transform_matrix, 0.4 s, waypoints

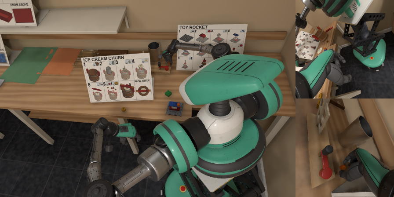R 728 -197 21, -11 -14 -98, 99 5 -12, 17, tips 15 25 125, 15 69 125, 7 44 75, -10 40 66, -21 39 59. L 275 316 121, 0 0 -100, 26 97 0, 29, tips 15 -16 124, 15 -77 125, 6 -43 74, -10 -40 66, -22 -39 59. Base. Camera -219 371 1076, 57 -21 -79, -49 -86 -12
right matrix: -0.062 0.992 -0.113 0.728 0.990 0.046 -0.136 -0.197 -0.129 -0.120 -0.984 0.021; gripper: 0.017; thumb: 0.015 0.025 0.125; index: 0.015 0.069 0.125; middle: 0.007 0.044 0.075; ring: -0.010 0.040 0.066; little: -0.021 0.039 0.059
left matrix: -0.966 0.259 0.002 0.275 0.259 0.966 -0.002 0.316 -0.003 -0.001 -1.000 0.121; gripper: 0.029; thumb: 0.015 -0.016 0.124; index: 0.015 -0.077 0.125; middle: 0.006 -0.043 0.074; ring: -0.010 -0.040 0.066; little: -0.022 -0.039 0.059
base: 0.000 0.000 0.000

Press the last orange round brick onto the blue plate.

right matrix: -0.062 0.992 -0.113 0.727 0.990 0.047 -0.136 -0.199 -0.129 -0.120 -0.984 0.019; gripper: 0.004; thumb: 0.015 0.035 0.125; index: 0.016 0.060 0.126
left gripper: 0.030; middle: 0.006 -0.044 0.073; little: -0.021 -0.039 0.059
